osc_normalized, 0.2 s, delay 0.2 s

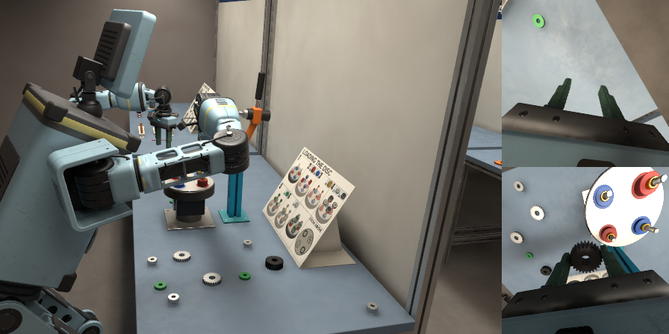R 476 -39 245, 0 0 -100, 34 94 0, 55. L 526 423 192, 0 0 -100, -30 95 0, 52. Base. Camera -208 -1250 719, 55 77 -32, 82 -56 6

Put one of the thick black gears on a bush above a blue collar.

[0.077, 0.239, -0.013, 0.005, -0.002, 0.015, 0.18, 0.000, 0.000, 0.000, 0.000, 0.000, 0.000, 0.06, 0.000, 0.000, 0.000]
